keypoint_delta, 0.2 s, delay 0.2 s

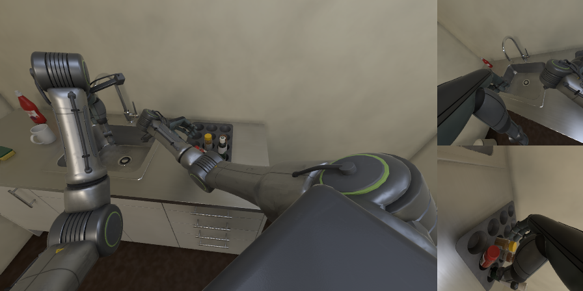R -140 614 686, 69 72 -7, -4 13 99, 76, tips 18 9 148, 25 103 149, 5 102 149, -15 103 145, -32 102 131. L -360 365 460, 0 100 0, 63 0 -78, 114, tips 18 13 147, 25 -124 148, 5 -124 149, -15 -125 145, -33 -123 122. Camera 749, 0 69 73, 100 0 0

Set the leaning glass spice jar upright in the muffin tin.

R485532496505491491513489500t500500500i500500500m500500500r500500500l500501499 L501500500499500500499500500
